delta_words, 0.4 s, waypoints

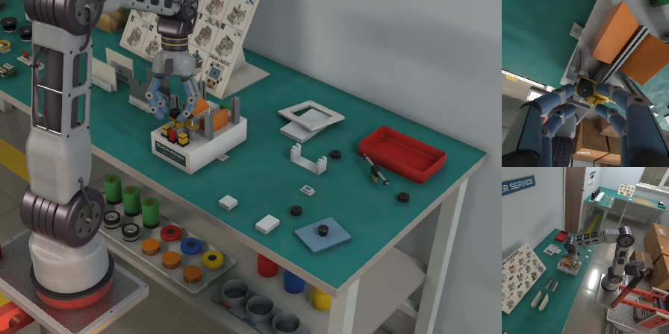R -157 982 1531, -4 97 -26, 98 -1 -19, 31, tips 18 -23 146, 18 24 146, -18 23 146, -18 -23 147. Base. Camera 1100, 1 59 80, 100 -2 0

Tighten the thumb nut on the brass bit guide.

R right 7 down 1 away 1 ccw 26 open 1t500500500i500500500m500500500r500500500 B500500500
